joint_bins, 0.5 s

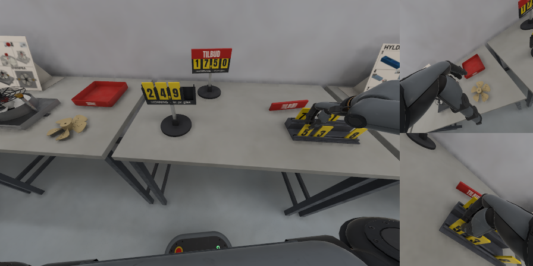R joints 48 126 -67 126 83 -31 39, 483 -488 79, 0 0 -100, 99 -15 0, 0, tips 16 38 123, 24 55 124, 6 54 125, -13 41 64. L joints 28 95 20 91 92 -101 9, 469 522 372, 0 0 -100, -100 0 0, 96, tips 17 13 122, 29 -106 123, 6 -107 125, -18 -107 121. Torso joints 557. Base. Camera 129 -6 460, 67 -5 -74, -8 -100 0

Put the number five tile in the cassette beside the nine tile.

133 133 133 128 142 121 118 0 128 128 128 128 128 128 128 127 128 128 128 126 128 128 128 128 128 128 128 255 128 128 128 128 128 128 128 128 128 128 128 128 128 128 128 128
